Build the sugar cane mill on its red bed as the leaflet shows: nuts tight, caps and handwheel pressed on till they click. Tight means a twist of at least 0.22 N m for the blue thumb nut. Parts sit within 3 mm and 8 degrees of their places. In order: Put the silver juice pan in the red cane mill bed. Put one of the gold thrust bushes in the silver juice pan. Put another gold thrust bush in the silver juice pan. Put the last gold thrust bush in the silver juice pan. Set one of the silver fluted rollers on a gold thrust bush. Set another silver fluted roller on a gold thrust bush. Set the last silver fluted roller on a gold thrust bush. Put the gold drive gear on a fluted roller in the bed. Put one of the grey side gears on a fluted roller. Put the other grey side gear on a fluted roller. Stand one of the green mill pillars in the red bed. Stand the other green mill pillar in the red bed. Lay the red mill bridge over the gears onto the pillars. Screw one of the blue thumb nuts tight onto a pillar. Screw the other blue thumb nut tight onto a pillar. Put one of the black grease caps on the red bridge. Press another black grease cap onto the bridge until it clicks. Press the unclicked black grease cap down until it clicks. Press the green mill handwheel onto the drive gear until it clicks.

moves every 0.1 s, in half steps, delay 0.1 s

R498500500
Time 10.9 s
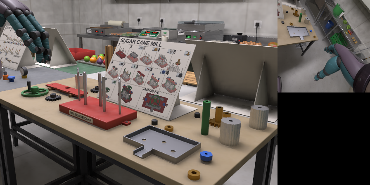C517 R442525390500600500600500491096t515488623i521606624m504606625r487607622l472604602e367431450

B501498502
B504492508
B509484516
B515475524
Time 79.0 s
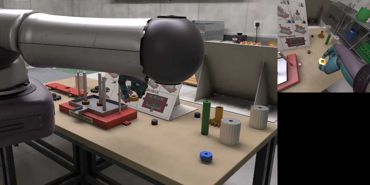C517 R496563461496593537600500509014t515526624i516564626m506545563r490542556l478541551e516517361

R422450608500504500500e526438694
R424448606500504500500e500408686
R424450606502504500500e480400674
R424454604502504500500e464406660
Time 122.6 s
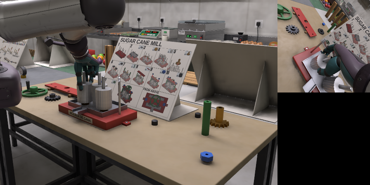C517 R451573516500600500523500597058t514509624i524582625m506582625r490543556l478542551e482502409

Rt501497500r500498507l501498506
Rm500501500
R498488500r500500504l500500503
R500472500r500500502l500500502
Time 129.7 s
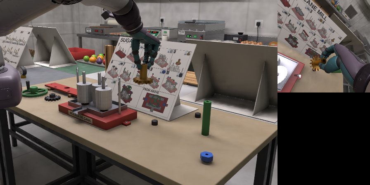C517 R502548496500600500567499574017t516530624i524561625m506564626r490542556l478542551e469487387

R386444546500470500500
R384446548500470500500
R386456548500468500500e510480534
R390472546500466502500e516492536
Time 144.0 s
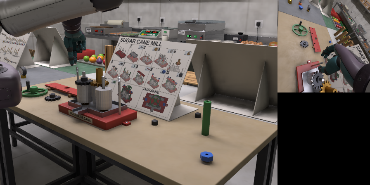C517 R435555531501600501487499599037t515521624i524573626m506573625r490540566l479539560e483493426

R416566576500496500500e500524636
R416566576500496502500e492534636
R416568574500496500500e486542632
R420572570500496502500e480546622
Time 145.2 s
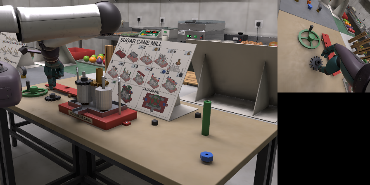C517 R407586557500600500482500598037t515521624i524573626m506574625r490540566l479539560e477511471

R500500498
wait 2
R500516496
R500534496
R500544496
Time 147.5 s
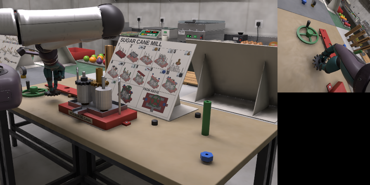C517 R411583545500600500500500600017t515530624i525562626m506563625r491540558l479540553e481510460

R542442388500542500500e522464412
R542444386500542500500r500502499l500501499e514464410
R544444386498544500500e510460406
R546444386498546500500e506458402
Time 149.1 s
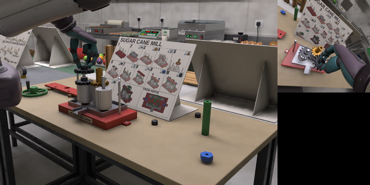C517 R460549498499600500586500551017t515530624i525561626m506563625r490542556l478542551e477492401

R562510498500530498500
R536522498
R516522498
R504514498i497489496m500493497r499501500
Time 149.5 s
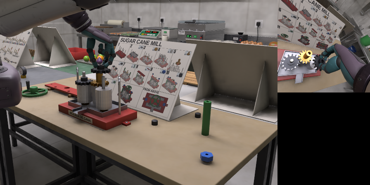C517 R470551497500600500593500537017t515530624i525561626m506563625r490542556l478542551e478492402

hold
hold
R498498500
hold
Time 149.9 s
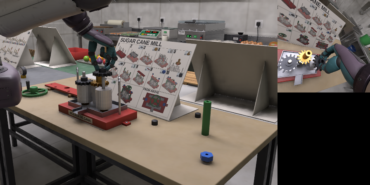C517 R471552497500600500593500537017t515529624i524561626m506563625r489543556l478542551e478492402

hold
R500498500502504498500
R500498500504506496500
R500502500
R498508498
R498512498500502498500
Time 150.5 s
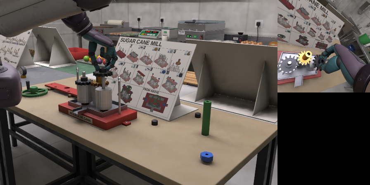C517 R471553497502600502594498535017t515529624i524561626m506563625r489543556l478542551e478492403

R498512498
hold
hold
hold
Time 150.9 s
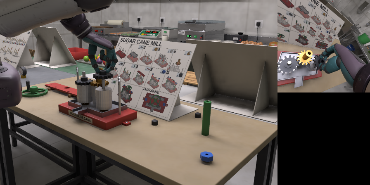C517 R471555497502600502594497534017t515529624i524561626m506563625r489543556l478542551e479493403

R498498500
hold
hold
R498512498
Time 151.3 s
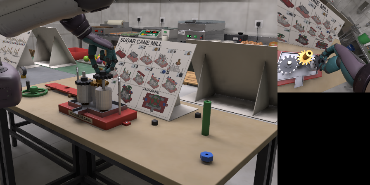C517 R471555497502600502594497534017t515529624i524561626m506563625r489543556l478542551e479493404

R498526498
R498540498e508524504
R498542500e510528506
R498536500
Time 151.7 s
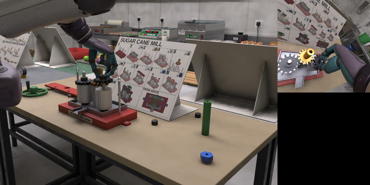C517 R471561497502600502594497534017t515529624i524561626m506563625r489543556l478542551e480496404

R498528500t502512497i498492497m500495498
R498518498t501504499i499497499m500498499
R498510498t500499500i500501500m500501500
Rt500497500i500503500m500503500
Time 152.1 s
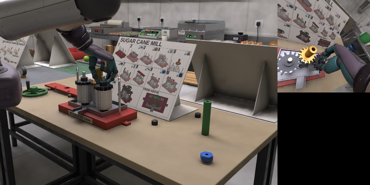C517 R471565497502600502594497534019t514528624i524562626m506564625r489543556l478542551e480498405

Rt500495500i500505500m500505500
Rt501491500i500513499m500509500r500498503l500499504
Rt501495500i499510499m500506500r501497504l500499503
Rt501498500i499505499r500500505l501498506
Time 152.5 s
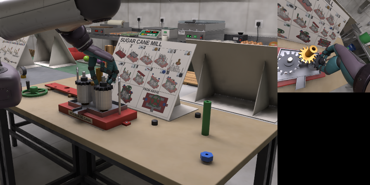C517 R471565497502600502594497534036t515521624i524572625m506572625r490541559l478541553e480498405

Rt500501500r500500503l500500503
R500490498r500500502l500500503
R500474498r500500502l500500502
R512450494r500500502
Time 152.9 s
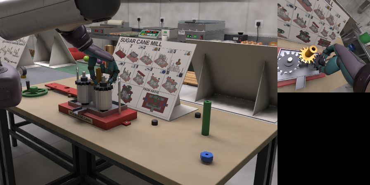C517 R471563497502600502594497534036t515521624i523573625m506572625r490541562l478540557e480497405

R530432486i500499500r500500502e478472460
R558428476500502500500t500498500i500501500m500502500r500500502l501500501e472480440
R588442466500504500500e468492430
R608464458500506502500r500500502e468504428
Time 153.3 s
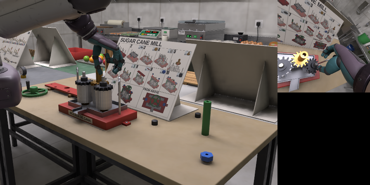C517 R479553494503600502594497533038t515520624i523573625m506573625r490541565l479540559e476493397

R622486452500508502500r500499501l500499501e470514434
R624500450500508502500r500499501e476524444
R626508450500508500500e480524454
R624510450500508500500e486526466
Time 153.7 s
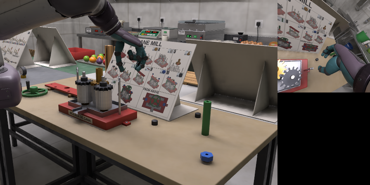C517 R500551486501600501596499529039t515520624i524573625m506574625r490540566l478539560e472496387

R624512450e490526476
R624510450500508500500e494524482
R626512452e498522490
R624512452500508498500e504522500
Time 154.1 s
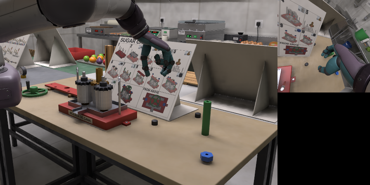C517 R522554478500600501597500525039t515520624i524573625m506574625r490540566l478539560e470500383

R624512452500506498500e508522506
R622516452498508500500e512526510
R618522454e516526518
R604530460500506500500e516530518
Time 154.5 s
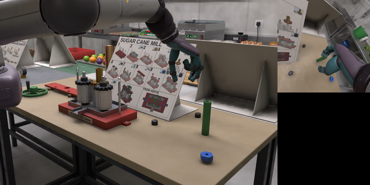C517 R543556470499600500598500521039t515520624i524573625m506574625r490540566l478539560e472504384

R586540468500506498500e516528520
R558544478e512530514
R534542488e510524512
R514530494e504518504
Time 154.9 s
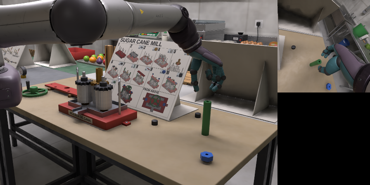C517 R555564465500600500598500519039t515520624i524573625m506574625r490540566l478539560e474509387

Re502510502
hold
hold
hold
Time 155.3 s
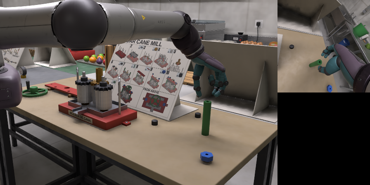C517 R556566465500600500598500519039t515520624i524573625m506574625r490540566l478539560e474510387

hold
hold
hold
R496498502
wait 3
R496516500
R496536498
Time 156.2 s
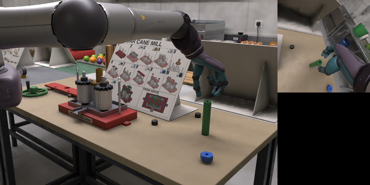C517 R556566465500600500598500519039t515520624i524573625m506574625r490540566l478539560e474510387

R496556498e502532500
R496560500
R496554500
R498542500t500506500i500495500m500494500
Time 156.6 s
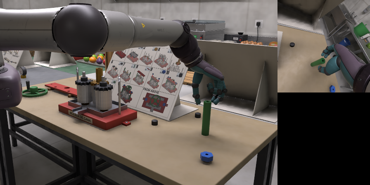C517 R556575465500600500598500519039t515520624i524573625m506574625r490540566l478539560e475515387

R498526500t500512500i500489500m500488500
R498512500t500512500i500489500m500488500
Rt500511500i500489500m500489500
R498500500t500498500i500496500m500499500
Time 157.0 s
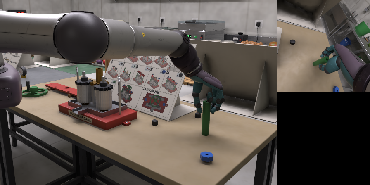C517 R556579465500600500598500519019t515530625i524563625m506564626r490540566l478539560e475517387

Rt500502499i500500499m500497499
Rt501511496i499498498m500495497r500500498l500501498
Rt502519494i499495498m499492496r500500497l501500497
Rt502519494i499493498m499491496l501501497
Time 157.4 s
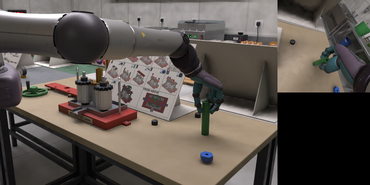C517 R556579465500600500598500519017t515530624i524562625m507562626r490540565l478539559e475517387

Ri499492498m499490496r500500497l501501497
Rt501517495r500500497
R496492500t500511497i499495499m500493497l500500498
R494480502r500500497l500500498
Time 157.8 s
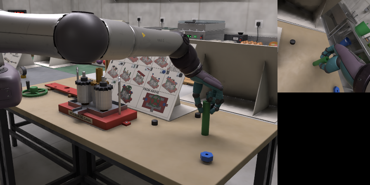C517 R556579465500600500598500519016t516531624i524562625m506562625r490540561l479540555e475517387

R484462504l500500498e498486496
R466442512500496500500r500501497l500501498e492474488
R440432520500494500500e488468482
R414430530500490500500t501513496i499494498m500492497r500501498l500501498e484460478
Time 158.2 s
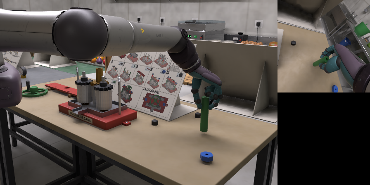C517 R553573466500600500598500520016t515531624i524562625m506562625r490541558l478541553e474513385

R396428536500488500500t501515496i499493498m500491497r500501498e482454478
R386432538500484502500t501517494i499492497m500491496l500501499e482456480
R384432540500484502500r500501499e482454482
R382432540500484502500r499502499e484458486
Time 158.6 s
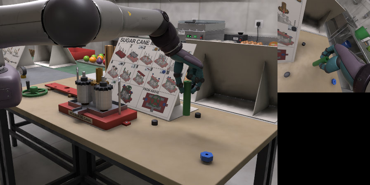C517 R536562472500600500596499527016t515531624i524561625m506562626r490542556l478542551e470506382

R382432540500486500500e488458496
R382432540500486500500e490458500
R382432540500484500500e492458506
R382432540500484502500e492454506
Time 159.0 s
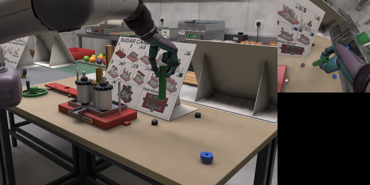C517 R517551479501600500594499535015t515531624i524561625m506562625r490543556l478542551e468498381

R384434540500484502500e496456516
R386434538500486502500e498456520
R396442536500486502500
R408450530500488502500
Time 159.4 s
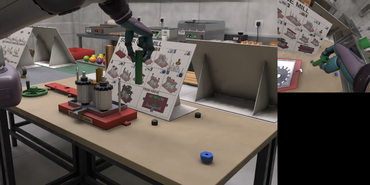C517 R498540485500600500590499543015t515531624i524561625m506562625r490543556l478542551e467491383

R428470524
R450490516500494500500
R470504510
hold
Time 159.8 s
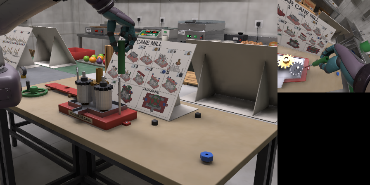C517 R486535490500600500588500547015t515531624i524561625m506562625r490543556l478542551e468487385

hold
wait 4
R498500498
hold
hold
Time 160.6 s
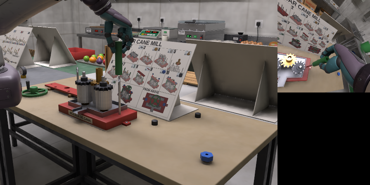C517 R485536490500600500588500548015t515531624i524561625m506562625r490543556l478542551e468487386

R498500498
R498504496502500500500
R498510496e502514496
R498520498e506520496
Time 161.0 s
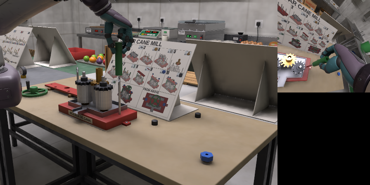C517 R486537490500600501588499548015t515531624i524561625m506562625r490543556l478542551e468488385

R498530500
R498540500
R498556500
R496572498e512532502
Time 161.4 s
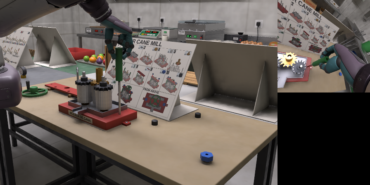C517 R486543490500600501588499548015t515531624i524561625m506562625r490543556l478542551e469491385

R496584498e514540502
R496588498e514542504
R498588498e514544506
R498586500e516548506
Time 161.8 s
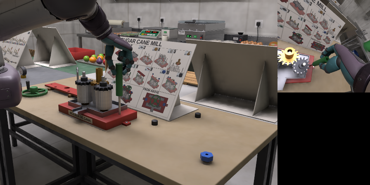C517 R486558490500600501588499548015t515531624i524561625m506562625r490543556l478542551e471498385

R498574498500500498500
R498560500
R496542498
R496530500t501512497i498494498m500493497
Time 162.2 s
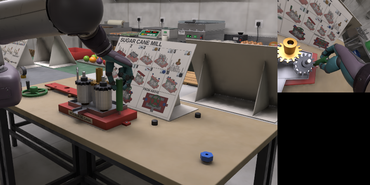C517 R486570490501600501588499548015t515531624i524561625m506562625r490543556l478542551e473504386

R498518498t500504499i499498499m500497499
R498510498t500499500i500501500m500501500
Rt500497500i501503500m500503500
Rt500495500i501505500m500505500
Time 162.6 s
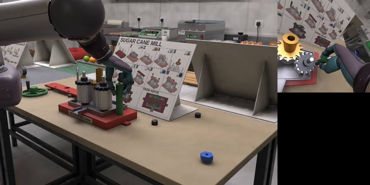C517 R486572490501600501588499548019t515529624i524563625m506564626r490543556l478542551e474506387

R498500500t500492500i500508500m500509499r500498504l501498503
Rt500494500m500507499r500499504l500499503
Rm500503500r500498507l500499504
Rr500500504l500499502
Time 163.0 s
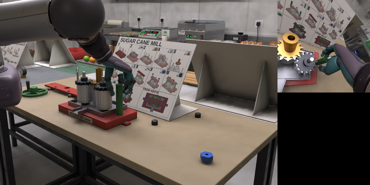C517 R486572490501600501588499548034t515523624i524571625m507572625r490541560l478541554e474506387

R498490500r500500504l501498504
R498474500r500500502l501499504
R496448504r500500502l501499503e496476500
R494422510r500500502
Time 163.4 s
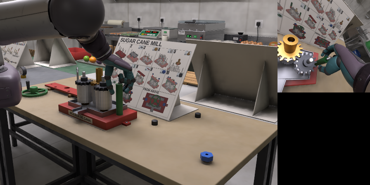C517 R486569490501600501588499548034t515522624i524571625m507571625r490541564l479539559e473504387

R490404526l500500501
R484394546500498500500r500499501
R476400570500496500500t500498501i499502501m500502500e520444572
R470414592500494500500e530454596
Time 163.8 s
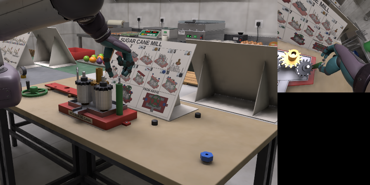C517 R484552496501600501588499548035t515522624i524572625m507572625r490540566l478539560e474494393

R466434610500492500500i500502500m500502500e534464616
R462452620500492502500t500499500e532468628
R460464624500492500500e524472636
R460470624500494500500e516476636
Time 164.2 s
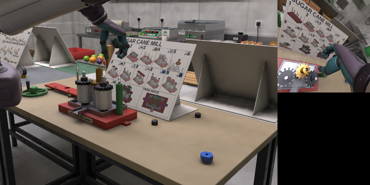C517 R478543516500600501585499552039t515520625i524574625m507574625r490540566l478539560e480488413

R460472624500494500500e508484636
R460472624500494500500e500488634
R462472624500494500500e494492630
R464472626500494500500e486492628
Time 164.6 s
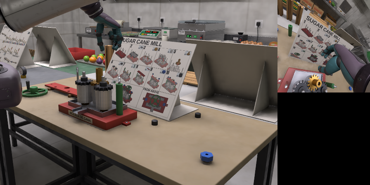C517 R472538537500600500583500555039t515520625i524574625m507574625r490540566l478539560e481486436

R466472626502494500500e478496624
R472472626502492500500e472500620
R478472626502492498500e466504616
R488472628502492498500e462508612
